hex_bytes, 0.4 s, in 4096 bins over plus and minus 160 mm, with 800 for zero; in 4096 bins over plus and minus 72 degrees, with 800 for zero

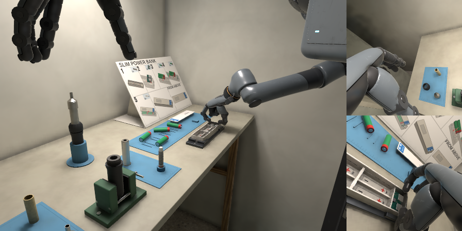R 177 326 862, 8 98 15, -73 -4 68, 17, tips 16 24 107, 26 69 109, 6 45 63, -14 43 56. L -121 17 316, 0 100 0, 99 0 15, 96, tips 17 13 122, 29 -106 123, 6 -107 125, -18 -107 121. Base. Camera 1159, 0 33 95, 100 -1 0

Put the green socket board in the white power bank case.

7FB8027D8800800800CBB7FF7F2809800800800800800800800800800800800800800800800000800800800800800800800800800800800800800800800
